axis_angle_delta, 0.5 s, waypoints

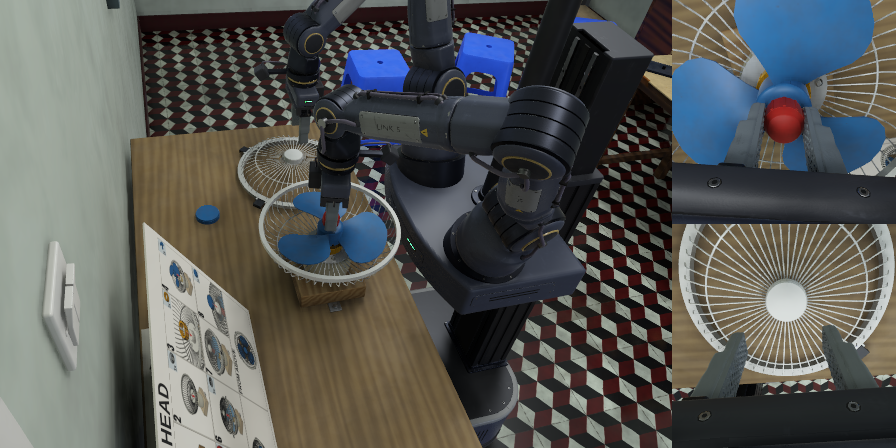R 357 -233 932, 1 0 -100, 1 -100 0, 59. L 375 94 969, 0 1 -100, 28 96 1, 29. Base. Camera 623 794 1678, -25 -67 -70, -96 27 9

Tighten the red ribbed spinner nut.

right position: 0.0 -0.1 0.0
left position: 0.0 0.0 0.0; rotation: 0.00 0.01 -1.00 36.8; gripper: 2.6
base: 0.0 0.0 0.0
